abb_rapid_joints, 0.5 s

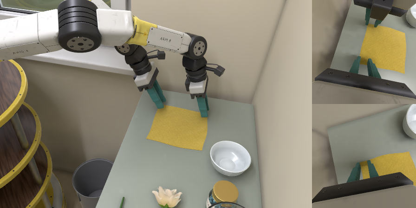R joints 31 66 26 51 -50 53 49, 794 -465 827, 21 -23 -95, -73 -69 0, 26. L joints -32 67 10 68 -26 25 8, 682 -346 828, 32 -34 -88, -73 -69 0, 26. Camera 206 -997 1499, 44 63 -65, 84 -54 4
T_ROB_R: MoveAbsJ [30.9,66.3,25.8,50.7,-50.2,53.4,48.6], vmax, fine, tool0;
T_ROB_R: g_MoveTo 26.0;
T_ROB_L: MoveAbsJ [-32.4,67.4,10.3,67.5,-25.8,24.9,7.7], vmax, fine, tool0;
T_ROB_L: g_MoveTo 26.0;

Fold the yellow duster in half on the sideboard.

T_ROB_R: MoveAbsJ [31.0,67.2,25.1,51.0,-50.5,51.8,49.4], vmax, fine, tool0;
T_ROB_L: MoveAbsJ [-32.4,68.8,9.9,67.0,-25.9,24.0,7.8], vmax, fine, tool0;
